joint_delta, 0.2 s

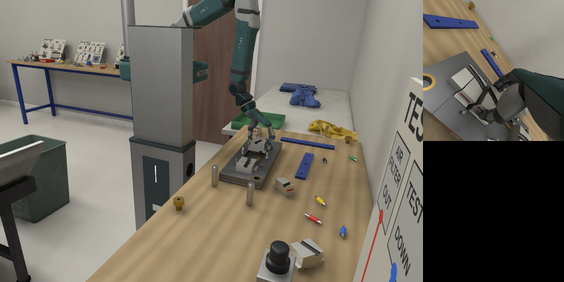R joints 100 52 134 -43 -17, -8 -399 65, -18 0 -98, 6 -100 -1, 50, tips 15 14 124, 21 79 125, 4 79 125. Torso joints 850. Base. Camera -1091 -655 490, 86 37 -36, 41 -91 4

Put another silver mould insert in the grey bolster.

R499502497503508485t503537490i499476495m500486497 B500500500
